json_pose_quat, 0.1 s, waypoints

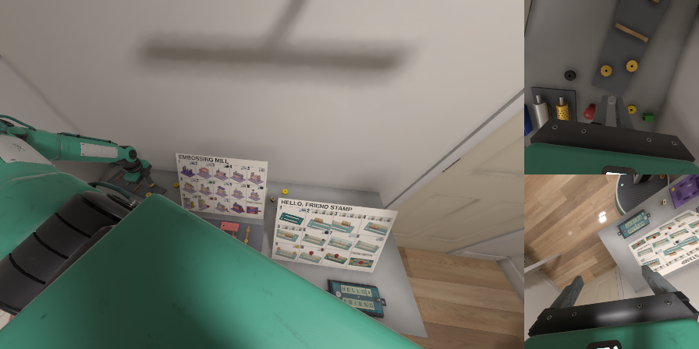R 406 -410 495, 0 0 -100, 0 100 0, 110. L 293 781 107, 0 0 -100, 96 29 0, 16. Base. Head 29 52. Camera 120 38 825, 54 30 -79, 48 -88 0
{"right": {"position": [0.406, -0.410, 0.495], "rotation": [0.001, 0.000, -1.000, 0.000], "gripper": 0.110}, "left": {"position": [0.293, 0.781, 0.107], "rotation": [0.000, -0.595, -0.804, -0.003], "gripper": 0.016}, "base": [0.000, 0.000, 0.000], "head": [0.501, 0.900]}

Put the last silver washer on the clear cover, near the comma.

{"right": {"position": [0.405, -0.410, 0.495], "rotation": [0.000, 0.000, -1.000, 0.000]}, "left": {"position": [0.287, 0.776, 0.170], "rotation": [0.000, -0.598, -0.801, 0.001], "gripper": 0.000}, "base": [0.001, 0.000, 0.000], "head": [0.493, 0.899]}
